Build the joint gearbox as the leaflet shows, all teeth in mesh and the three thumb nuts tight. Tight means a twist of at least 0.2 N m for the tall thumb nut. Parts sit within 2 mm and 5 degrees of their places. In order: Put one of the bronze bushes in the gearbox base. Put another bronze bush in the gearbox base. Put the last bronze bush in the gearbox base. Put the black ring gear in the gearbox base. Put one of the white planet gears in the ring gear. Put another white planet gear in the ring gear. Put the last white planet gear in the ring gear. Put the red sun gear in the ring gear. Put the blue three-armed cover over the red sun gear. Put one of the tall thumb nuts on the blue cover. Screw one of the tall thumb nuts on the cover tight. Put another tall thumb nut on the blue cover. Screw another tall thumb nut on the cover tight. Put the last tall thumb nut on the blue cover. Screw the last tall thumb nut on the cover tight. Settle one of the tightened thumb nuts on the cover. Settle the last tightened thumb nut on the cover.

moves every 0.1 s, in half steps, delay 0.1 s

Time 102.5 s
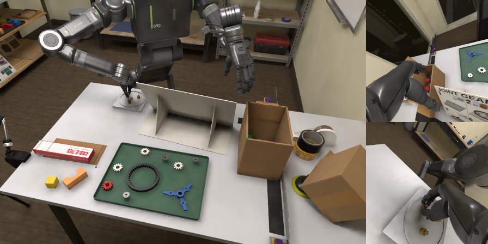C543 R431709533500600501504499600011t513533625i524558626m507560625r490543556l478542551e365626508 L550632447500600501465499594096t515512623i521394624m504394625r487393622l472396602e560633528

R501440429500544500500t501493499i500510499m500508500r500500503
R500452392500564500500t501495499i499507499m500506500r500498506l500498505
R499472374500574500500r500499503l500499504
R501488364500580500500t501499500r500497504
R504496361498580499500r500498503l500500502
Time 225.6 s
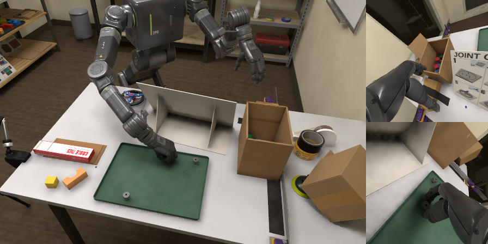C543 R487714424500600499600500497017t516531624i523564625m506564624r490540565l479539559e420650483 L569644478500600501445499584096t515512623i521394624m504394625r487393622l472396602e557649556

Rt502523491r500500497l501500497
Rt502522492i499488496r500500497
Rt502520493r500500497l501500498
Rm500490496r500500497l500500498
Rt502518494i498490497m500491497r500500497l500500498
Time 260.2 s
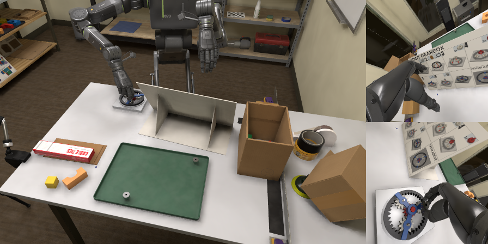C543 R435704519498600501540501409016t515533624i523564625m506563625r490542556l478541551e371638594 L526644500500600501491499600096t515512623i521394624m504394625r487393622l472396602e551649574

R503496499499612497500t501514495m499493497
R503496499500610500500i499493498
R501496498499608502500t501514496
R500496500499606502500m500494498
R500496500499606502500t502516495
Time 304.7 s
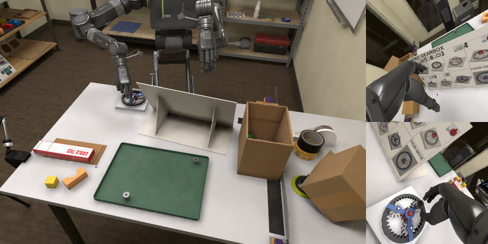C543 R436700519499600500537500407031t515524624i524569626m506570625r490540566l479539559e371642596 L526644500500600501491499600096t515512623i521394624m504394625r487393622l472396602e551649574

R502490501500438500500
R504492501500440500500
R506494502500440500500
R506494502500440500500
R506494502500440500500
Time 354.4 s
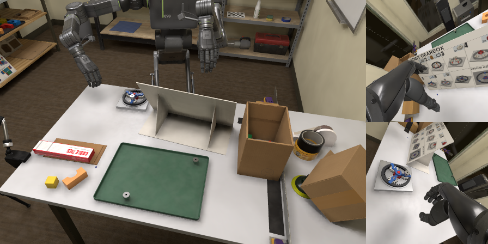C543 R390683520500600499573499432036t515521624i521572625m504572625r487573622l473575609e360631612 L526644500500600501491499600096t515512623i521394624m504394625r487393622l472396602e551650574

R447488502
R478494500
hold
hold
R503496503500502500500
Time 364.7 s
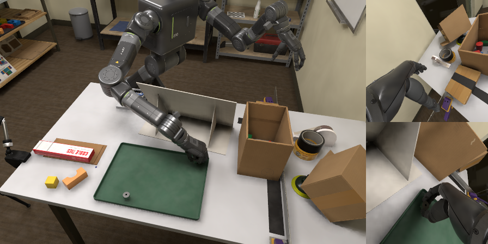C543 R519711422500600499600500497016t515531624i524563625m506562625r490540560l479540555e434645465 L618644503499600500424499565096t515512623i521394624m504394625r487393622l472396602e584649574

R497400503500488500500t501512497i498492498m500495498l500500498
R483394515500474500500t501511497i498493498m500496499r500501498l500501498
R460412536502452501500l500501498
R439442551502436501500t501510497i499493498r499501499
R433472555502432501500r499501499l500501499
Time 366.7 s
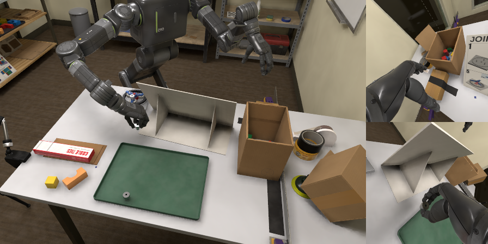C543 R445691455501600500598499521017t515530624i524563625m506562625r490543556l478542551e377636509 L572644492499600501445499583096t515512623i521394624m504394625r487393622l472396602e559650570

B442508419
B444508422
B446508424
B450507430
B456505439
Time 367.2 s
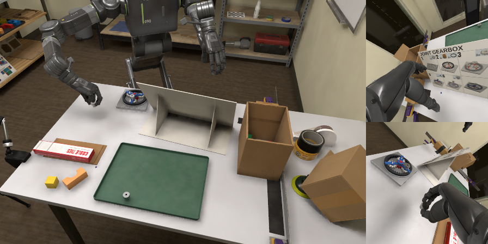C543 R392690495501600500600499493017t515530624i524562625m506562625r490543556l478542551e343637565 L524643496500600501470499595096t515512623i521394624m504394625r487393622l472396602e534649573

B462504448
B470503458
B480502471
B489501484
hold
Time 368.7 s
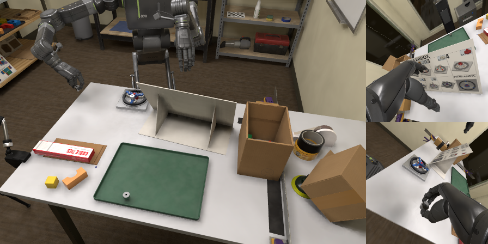C543 R375691519501600500599499487017t515530624i524562625m506562625r490543556l478542551e333637594 L502644502500600501483499599096t515512623i521394624m504394625r487393622l472396602e522649577

R591500526499440502500
R605502527499432502500
R612504528500426500500
R614502528500426500500i498494498m501498499e566520432
R615502531500424500500
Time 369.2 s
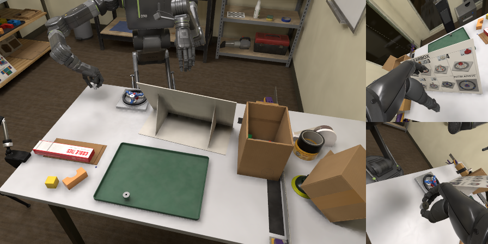C543 R398692525500600500591500541017t515530624i524562625m506562625r490543556l478542551e344643580 L502644502500600501483499599096t515512623i521394624m504394625r487393622l472396602e522649577

R617500532500424500500
R617500532500424500500
R615502531500426500500
R610504531500428500500t501510497i499493498m500497499
R593518527500440500500e591508457
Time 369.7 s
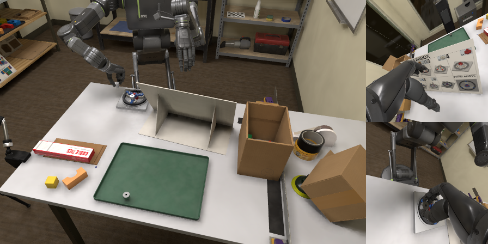C543 R426693532500600500551500586017t515530624i524563625m507563625r490543556l478542551e366647566 L502644502500600501483499599096t515512623i521394624m504394625r487393622l472396602e522649577

R567532521500454500500
R536536512500474500500m500496499
R515528506t501511497i499492498
R502518501498498499500t501512497
R499510502
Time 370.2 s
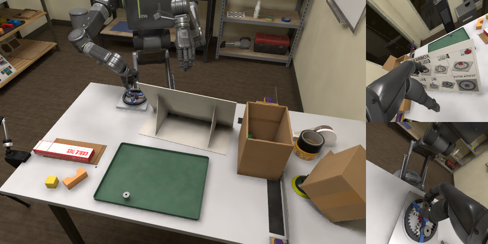C543 R434700534500600500531500595017t515530624i524562625m507563625r490543556l478542551e376650562 L502644502500600501483499599096t515512623i521394624m504394625r487393622l472396602e522649577

Rt501511497
R501500503500500500500t501510498i498493498
Rt501509498m499497499
Rt501508498i499494498
Rt501507498m500498499
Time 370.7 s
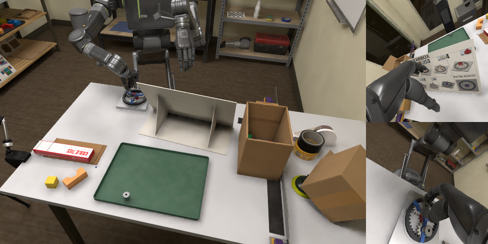C543 R435701534501600500530500595017t515530624i523562625m506563625r490543556l478542551e376650562 L502644502500600501483499599096t515512623i521394624m504394625r487393622l472396602e522649577

Ri500496499r500500501
R502500501t501507498r500499501l500499501
R502502501t501508498
R502506501t501508498m500497499
R502506501t501509498i499495499
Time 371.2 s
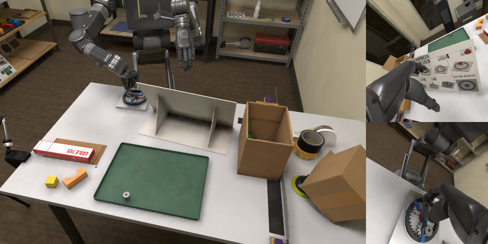C543 R435702534501600500530500595017t515530624i524563626m507563625r490542557l478541552e376650562 L502644502500600501483499599096t515512623i521394624m504394625r487393622l472396602e522649577

R502506501r500501499l501501499
R501504503
R501504503m500497499
R501504503t500505499
Rt500505499i499497499m500498500r500499501l500499501
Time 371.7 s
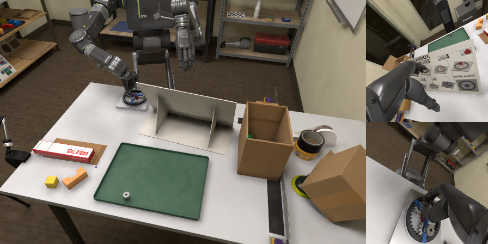C543 R435703534501600500530500595015t515531624i524561626m507561625r490543556l479542551e376651562 L502644502500600501483499599096t515512623i521394624m504394625r487393622l472396602e522649577

R501496503t500504499i499498499m500499500r500499502l500499502
Rr500499503l500499503
Rr500499503
hold
hold
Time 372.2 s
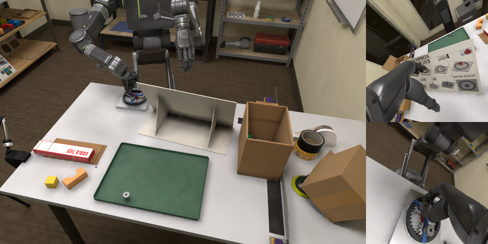C543 R435703534501600500530500595016t515531624i523561625m507561625r490541560l479541554e376651562 L502644502500600501483499599096t515512623i521394624m504394625r487393622l472396602e522649577

R501498503500502500500t500504499r500500501l500499501
R501498503500514500500t500503499
R501498503500532500500i500498500r500500501l500500501
R502498501500560500500l500500501
R501498503500584500500t501505499
R501498503500600500500
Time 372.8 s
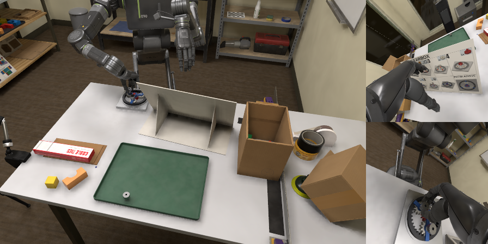C543 R435703534500600500554500584016t515530624i524561626m507562625r490541561l479540555e369653566 L502644502500600501483499599096t515512623i521394624m504394625r487393622l472396602e522649577

R501498503500606500500
R501498503500608500500t501504499
R501498503498606499500
R501498503498606499500t502503500m499500500r500499501
R501498503498604499500l500500501
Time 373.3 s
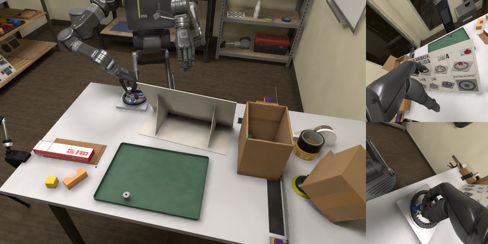C543 R434703534499600499599501513016t514530624i524561626m507562625r490541561l479540556e351655579 L502644502500600501483499599096t515512623i521394624m504394625r487393622l472396602e522649577

R501498503500604500500
R501498503500604500500r500500501
R503498503501606498500t501502499
R501498503498606499500i500499499r500500501l500500501
R501498503498608499500r500500501
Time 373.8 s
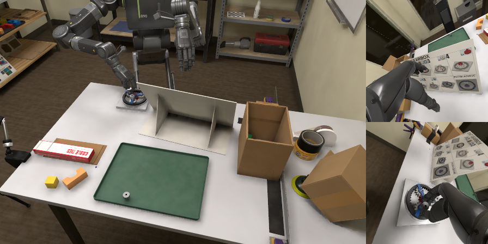C543 R434703534500600500575500434017t514530625i524561626m506563626r490541563l479540557e347658586 L502644502500600501483499599096t515512623i521394624m504394625r487393622l472396602e522649577

R500498500499608502500t501503499m501498499r500500501
R502498501499608502500t502507498i499496499m500496498r500500499
R502498501499608502500t502510498i499495499m500494498r500500497l500500498
R502498501499600502500t502512497i499494498m500493497
R502498501499566502500t502513497r500500497l501501498
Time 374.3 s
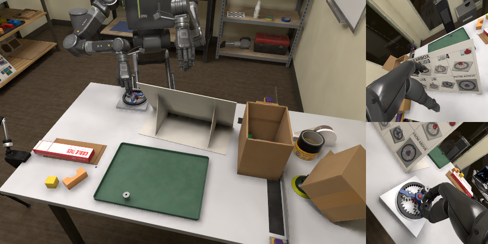C543 R434703534501600500498500400016t515530624i524561625m506563625r490541561l478540556e362672584 L502644502500600501483499599096t515512623i521394624m504394625r487393622l472396602e522649577

R501498503t502512497i499495499m500494498r500501497l501501498
Rt503511497i499496499m500495498l500501498
Rt503510497m500496498r500501497l500500498
Rt502507498i499496499
R499500502502492501500t501504499i499498499m500498499r500501500
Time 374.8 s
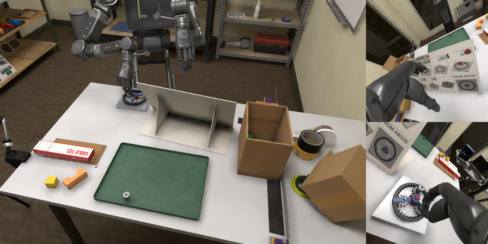C543 R434703534500600499478499402016t515531624i524561625m507563625r490542557l479541553e366674583 L502644502500600501483499599096t515512623i521394624m504394625r487393622l472396602e522649577

R499500502502478501500t499500500i500499500m500500501r500500502l500500501
R499500502501446503500t500499500i500501500m500501500
R501502503501412503500t500499500i500502500m500502500e422450516
R499500502500390500500t500498500i500502500m500502500e409432517
R499498504501382498500t499497500i500503500m500503500
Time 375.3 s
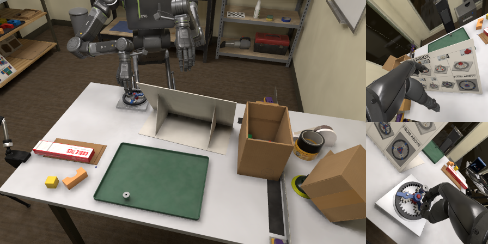C543 R434704534498600501519501402021t515528624i524563625m507565625r490542559l479541554e354666585 L502644502500600501483499599096t515512623i521394624m504394625r487393622l472396602e522649577

R499496502499384497500t500496500i500505500m500504500r500500502l500500502e438426505
R502496501499388497500t500498500e457414485
R502496501501396496500e476410469
R500496500501406496500r500500502l500500502e495432465
R501494498499410497500
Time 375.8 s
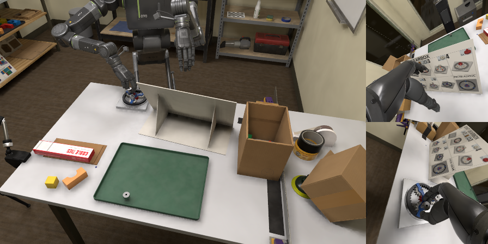C543 R434704534499600500589501454029t515525624i524568625m507569626r490542561l478541556e345648581 L502644502500600501483499599096t515512623i521394624m504394625r487393622l472396602e522649577

R500496500499406497500r500500502
R502496501501396498500r500499504l500498503
R502496501501386498500
R504496501500380500500
R503496503500380500500
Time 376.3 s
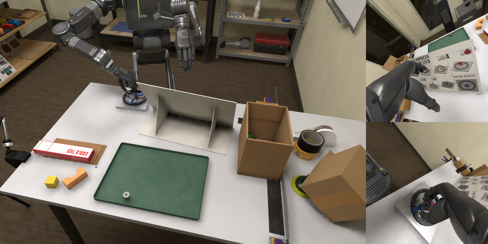C543 R434704534501600500594500534029t515525624i524568625m507569626r490541566l478539560e357648571 L502644502500600501483499599096t515512623i521394624m504394625r487393622l472396602e522649577

R503496503500378500500e600492439
R501498503500378500500e602486444
R501498503499376502500e602482450
R501498503499398502500e583486465
R499496502499440504500
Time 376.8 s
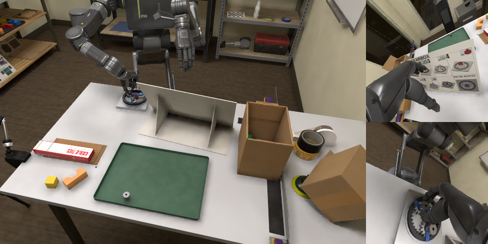C543 R435704534502600500523499597029t515525624i524568625m507569626r490541566l478539560e378646560 L502644502500600501483499599096t515512623i521394624m504394625r487393622l472396602e522650577

hold
R499498502499496502500
hold
hold
hold
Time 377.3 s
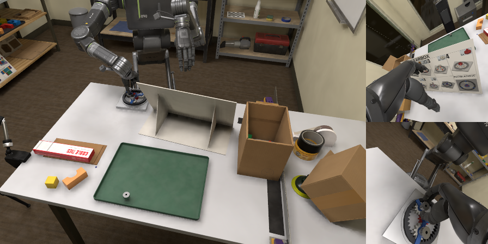C543 R435704534501600501506499600029t515525624i524568625m507569626r490541566l478539560e380645559 L502644502500600501483499599096t515512623i521394624m504394625r487393622l472396602e522649577

hold
hold
R499500502
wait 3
Rt500503500i499497500m500497500
R501496503499504502500t500505500i499494500m500494500
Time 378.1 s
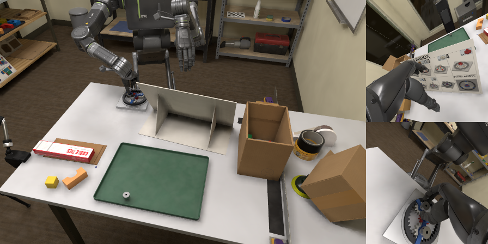C543 R434704534501600500506499600027t515526624i524568625m507568626r490541566l478539560e380646559 L502644502500600501483499599096t515512623i521394624m504394625r487393622l472396602e522649577

R501496503499508502500t500505500
R499496502500520500500t500502500i500498500m500498500
R499498502500534500500t501506498i500498499m499497498r500500499l501500499
R499498504500562500500t502515496i499494498m499494497r500500497l501500497
R501498503500586500500t502520493i499491497m499491496
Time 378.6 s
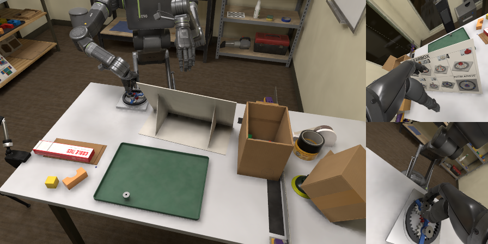C543 R434704534500600500528500596017t515530624i523563625m506563625r490541565l479539559e376647561 L502644502500600501483499599096t515512623i521394624m504394625r487393622l472396602e522649577

R500498504500600500500t503521493i499491497r500500497l501500497
R500496504500604500500t503519493r500500497l501500497
R501496503498606499500r500500497
R501498503498606499500t503518494r500500497l500500498
R501496503498606499500t503517494r500500497l500500498
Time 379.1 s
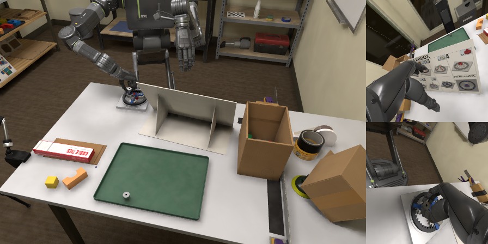C543 R434704534499600500590501543016t514532624i524562625m506563624r490540560l480539554e357650572 L502644502500600501483499599096t515512623i521394624m504394625r487393622l472396602e522649577

R501496503500606500500
R501498503500608500500
R501498503498606499500t503516495r499501498l500501499
R501498503498606499500
R501498503498606499500
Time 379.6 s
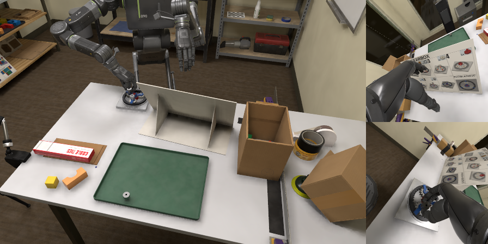C543 R434704534499600501591501459016t515532623i524562625m506563625r490541557l479540552e345649582 L502644502500600501483499599096t515512623i521394624m504394625r487393622l472396602e522649577

R501498503499606502500t502515495m500493497r500501499l500501499
R502498501497606501500
R502498501497606501500
R502496501497608501500i498491497r500502499l500501500
R502496501499608502500
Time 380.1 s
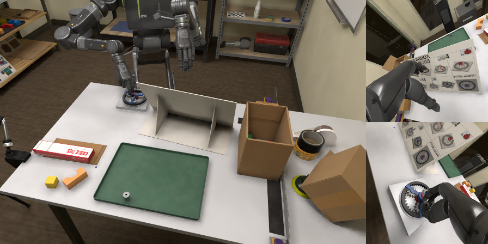C543 R434704534500600501528501404016t515532623i524562625m506563624r490542556l478541551e351659582 L502644502500600501483499599096t515512623i521394624m504394625r487393622l472396602e522649577

R500496500499608502500
R500496500499606502500t502517495
R499496502499580502500
R499496502499544504500
Rt501516494
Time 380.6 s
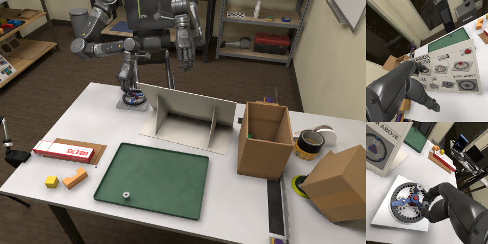C543 R434704535501600500459501409016t515531624i524562625m506562624r490543556l478542551e369670578 L502644502500600501483499599096t515512623i521394624m504394625r487393622l472396602e522649577

Rt501511496i499494498m501496499
Rt501513496i498493498
R499496502500494500500t501509498i499495499m500497499
R500496500500482500500t500502500i500499500m499499500
R500496500500460500500t500499500i500501500m499500500e459476505
R500498500500426500500m500501500e428458514
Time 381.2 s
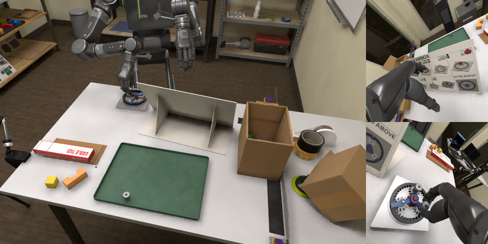C543 R434704534500600500464500407018t516530624i524563625m506563625r490543556l478542551e367669578 L502644502500600501483499599096t515512623i521394624m504394625r487393622l472396602e522649577

R499498502500396500500t499499500i500502500m500503500e404442524
R499498504500380500500t499499500i500503500e402434529
R499496502501380498500m500502500e415432528
R501496503501384498500t500498500i500502500m500502500r500499501l500500501e435432517
R503496503499392497500i500502500m500502500r500498504l500500503e457436504
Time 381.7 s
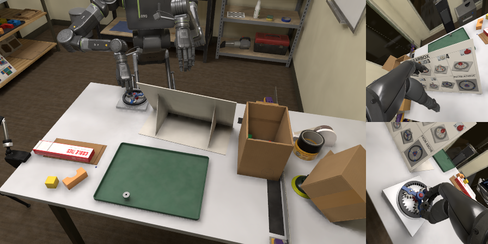C543 R433704534498600501546501411023t515527624i524566625m506566625r490543556l478542551e347655583 L502643502500600501483499599096t515512623i521394624m504394625r487393622l472396602e522649577

R503498503499400497500r500499503l500499503e476440490
R502496501500406496500t500499500m500501500r500498506l501497504e491440479
R500496500501412496500m500501500r500499505l501498504e506456474
R501494498501412498500t500499500r500499505l501499504
R504496501499408497500r500500502
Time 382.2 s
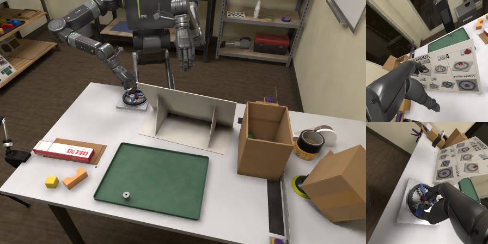C543 R433704534499600500595501470027t515526624i524568625m506568625r490541563l479539557e346643579 L502644502500600501483499599096t515512623i521394624m504394625r487393622l472396602e522649577

R504496501499402497500r500500502l500500502
R503498503501390498500
R503498503500382500500
R504496501500378500500e594502439
R502496501500378500500e600494439
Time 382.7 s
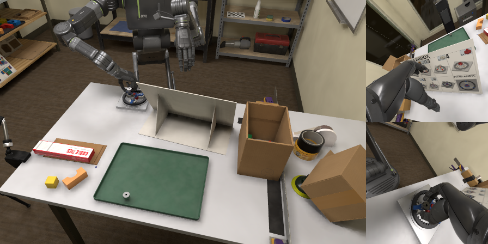C543 R434704534501600500585500553028t515525624i524568625m506568625r490541566l479539559e361646568 L502644502500600501483499599096t515512623i521394624m504394625r487393622l472396602e522649577

R502498501500376500500e604488445
R501498503499378502500i500501500e602488455
R501498503499378502500e596478461
R501496503499398502500e575468468
R500498500499440502500e544474481
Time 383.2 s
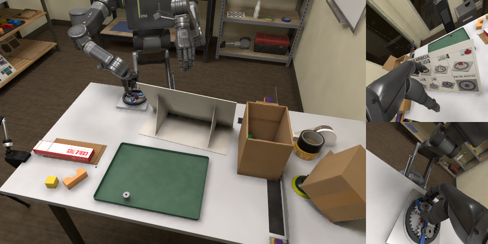C543 R435704535502600501503499600028t515525624i524569625m506568625r490541566l479539559e382642558 L502644502500600501483499599096t515512623i521394624m504394625r487393622l472396602e522650577

R498496499499478504500
hold
hold
Rt500502500i500499500m500499500
R502498501498502499500t500505500i500496500m500496500
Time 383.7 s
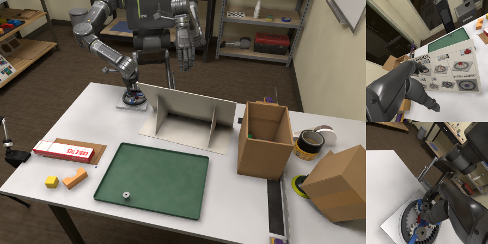C543 R434704534500600501486499599028t515526624i524569625m506568625r490541566l479539559e384640557 L502644502500600501483499599096t515512623i521394624m504394625r487393622l472396602e522649577

R501500503498508499500
R499500502500520500500t500504500i500496500m501496500
R499498502500536500500t501500500i500501500m500501500
R499498502500562500500t501508498i500498499m500498499r500500499l500500499
R499498504500586500500t502517495i499493498m500493497r500500497l500500498
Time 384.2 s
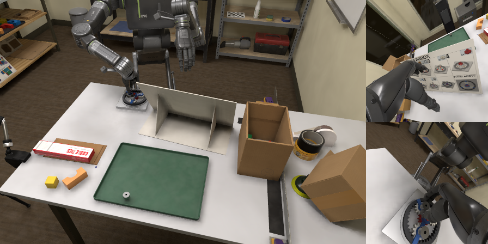C543 R435704534501600500508500600020t515529624i524565625m506565625r490541566l479539559e380641558 L502644502500600501483499599096t515512623i521394624m504394625r487393622l472396602e522649577

R499498504500600500500t502522492i499490497m500491496l501500497
R499498504500604500500t504524491i498490497m499490496r500500497
R500498504500606500500t505525490i498490497m499489496r500500497l501501497
R500498504500606500500r500500497
R501496503500608500500r500500497l500500498
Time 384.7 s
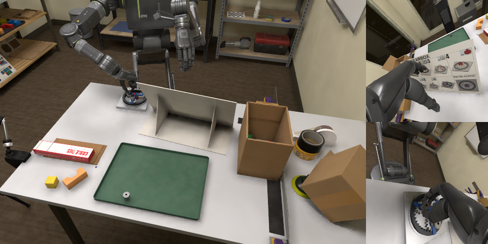C543 R434704534500600500580500561015t513532623i523563625m506563624r490541561l479540555e361645567 L502644502500600501483499599096t515512623i521394624m504394625r487393622l472396602e522649577

R501498503498606499500t505522492m500490496r500501497l500500498
R501498503498606499500t505520493i499491497m500491496l500500498
R501498503498608499500t504518493r500501498l500501498
R501498503500606500500t504517494i499492497m500492497r499501498
R503498503500606500500t504516494m500493497l500501499
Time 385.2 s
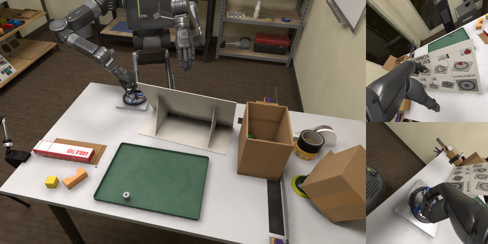C543 R433704534499600500598501478016t515532623i524563625m506563624r490542557l479540552e346643578 L502644502500600501483499599096t515512623i521394624m504394625r487393622l472396602e522649577

R503498503498606499500t503517494r500501499l500501499
R503498503498606499500t503518494i498491498m500492497r500501499
R504498501498608499500t503520493i498490497m500491496
R502498501500608500500
R502498501500608500500
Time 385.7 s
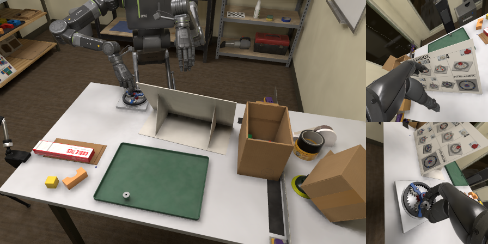C543 R433704534500600501547500412015t515532623i524563625m506563624r490543556l478541551e347650581 L502644502500600501483499599096t515512623i521394624m504394625r487393622l472396602e522649577

R502496501499606502500t504520493
R503496499499606502500
R502496501499580502500
R500496500499542502500i498491497m499493497
hold
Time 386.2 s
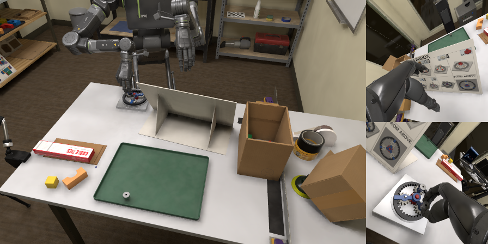C543 R434704535501600500480500402015t515532624i524563624m506562624r490543556l478541551e361661576 L502644502500600501483499599096t515512623i521394624m504394625r487393622l472396602e522649577

hold
hold
R501498498501486503500t502513496i499495498m500496498
R501498498501466503500t500503500i500499500m500499500
R501498498501430503500t500499500i500501500m500501500e444460516
